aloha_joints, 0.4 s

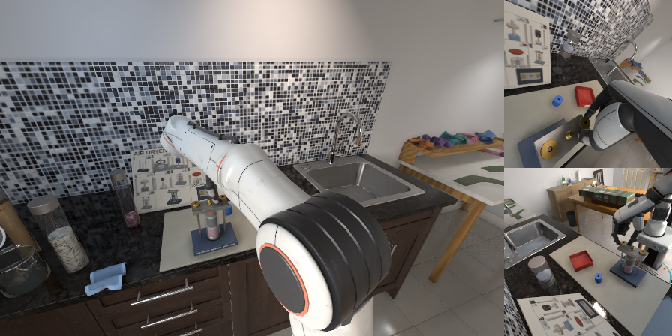R joints -22 11 84 -63 91 53, 640 98 196, 0 0 -100, 62 -79 0, 15, tips 22 40 177, 22 91 178, 9 62 106, -14 57 94, -30 56 84. Torso joints 430. Camera 31 136 618, 86 -20 -46, -23 -97 0
[-0.376, 0.185, 1.469, -1.108, 1.589, 0.917, 0.11, 0.022, 0.040, 0.177, 0.022, 0.091, 0.178, 0.009, 0.062, 0.106, -0.014, 0.057, 0.094, -0.030, 0.056, 0.084, 0.430]

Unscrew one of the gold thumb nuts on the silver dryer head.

[-0.372, 0.173, 1.483, -1.091, 1.558, 0.898, 0.00, 0.022, 0.048, 0.175, 0.023, 0.081, 0.177, 0.009, 0.062, 0.104, -0.014, 0.057, 0.092, -0.030, 0.056, 0.084, 0.430]
